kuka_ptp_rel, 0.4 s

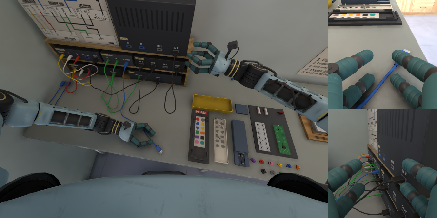R joints 49 62 -66 102 3 29 154, 544 -106 1081, 44 90 5, 90 -44 0, 49, tips 19 -33 131, 19 33 131, -19 33 131, -19 -33 131. L joints 76 46 -138 98 -165 -42 -63, 305 62 827, -20 -92 -33, -98 21 0, 22, tips 19 19 131, 19 -19 131, -19 -18 131, -19 19 131. Torso joints 732. Base. Head 0 60. Camera 120 0 1415, 49 0 -87, 0 -100 0

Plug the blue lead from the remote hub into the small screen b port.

R: GRIP(49.4)
L: PTP_REL {A1 0.75, A2 1.53, A3 -1.24, A4 1.92, A5 -0.14, A6 0.37, A7 -1.02}
L: SET_ring({ring_x 0.0, ring_y -1.2, ring_z 0.4})
